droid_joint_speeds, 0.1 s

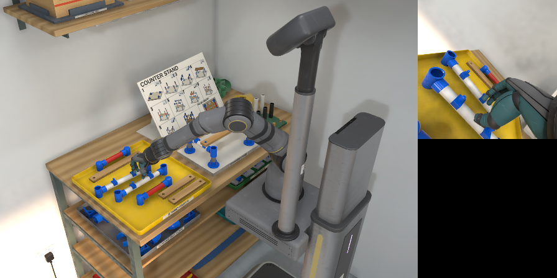R joints -65 38 -31 99 -39 18 80, 513 288 64, 13 0 -99, 99 -1 13, 29, tips 13 19 104, 18 60 106, 3 60 105. Torso joints 505. Base. Camera -548 1044 1097, 56 -60 -57, -73 -68 0

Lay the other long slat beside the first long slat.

[1.03, 0.53, 0.74, -1.16, 0.55, 0.40, -0.97, 0.64, 0.000, 0.000, 0.000, 0.000, 0.000, 0.000, 0.000, 0.000, 0.000, 0.000, 0.000, 0.000, 0.00]
